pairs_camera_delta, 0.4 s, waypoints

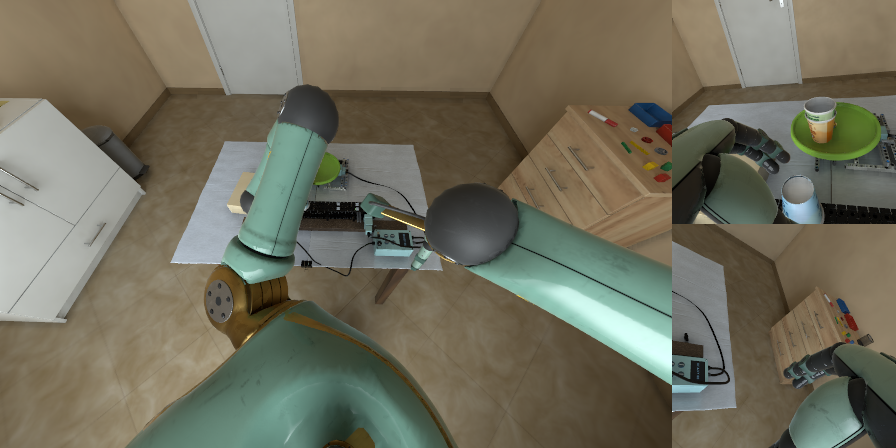R 153 30 345, 0 54 84, 73 -58 37, 81, tips 13 -10 103, 18 89 104, 3 89 105. L -106 -85 617, 49 20 85, 50 73 -46, 62, tips 13 -2 105, 18 -76 105, 3 -77 105. Camera 1381, 0 -53 -85

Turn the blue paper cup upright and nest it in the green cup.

R: position x=+0 y=+0 z=+0 | L: position x=-4 y=-8 z=+38 grip=-1 thumb thumb_x=+0 thumb_y=+0 thumb_z=+0 index index_x=+0 index_y=+0 index_z=+0 middle middle_x=+0 middle_y=+0 middle_z=+0
